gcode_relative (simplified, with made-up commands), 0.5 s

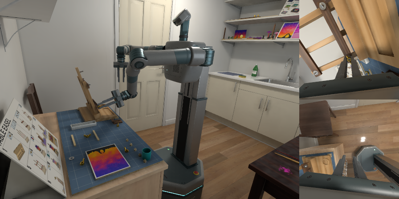R 392 -379 1017, 0 0 -100, -97 26 0, 30. L 665 -108 909, 96 1 -27, -26 30 -92, 14. Base. Camera 950 983 1324, -51 -80 -31, -85 52 5

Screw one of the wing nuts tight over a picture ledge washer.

T1 G91 G1 X0.0 Y-0.2 Z-0.1
T2 G91 G1 X-4.1 Y-0.5 Z0.9 A-9.7 B0.2 C2.3 S46.1
